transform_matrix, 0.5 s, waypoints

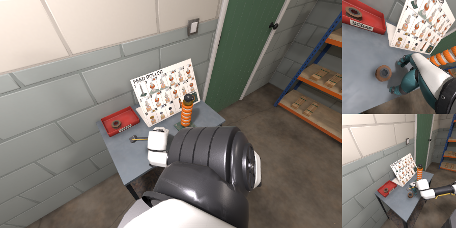R 254 -424 62, 0 0 -100, 42 -91 0, 74, tips 15 3 124, 24 91 125, 6 91 125, -10 40 66, -21 39 60. Base. Head -66 48. Camera 23 -76 751, 27 -60 -75, -91 -41 0
matrix: 0.909 0.417 0.005 0.254 0.417 -0.909 -0.003 -0.424 0.003 0.005 -1.000 0.062; gripper: 0.074; thumb: 0.015 0.003 0.124; index: 0.024 0.091 0.125; middle: 0.006 0.091 0.125; ring: -0.010 0.040 0.066; little: -0.021 0.039 0.060
base: 0.000 0.000 0.000
head: -1.143 0.841

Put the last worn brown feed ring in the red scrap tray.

matrix: 0.909 0.417 0.005 0.278 0.417 -0.909 -0.003 -0.414 0.003 0.005 -1.000 0.049; thumb: 0.015 0.002 0.124; index: 0.024 0.092 0.125
